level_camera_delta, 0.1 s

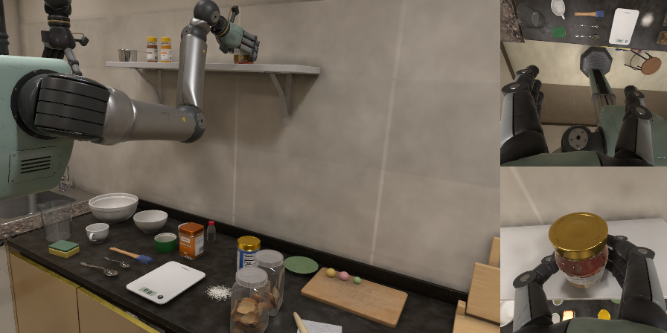R -22 -86 1342, 47 38 79, 86 0 -51, 59, tips 0 -41 145, 23 34 147, 0 36 147, -23 38 147. L -566 25 1164, 0 100 0, 85 0 -53, 126, tips 0 76 145, 23 -74 147, 0 -74 147, -23 -74 147. Camera 1488, 1 23 97, 100 -4 0

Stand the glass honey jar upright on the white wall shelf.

R500500500500500501487t500503499i500499499m500498499r500498499 L501500501500500500500
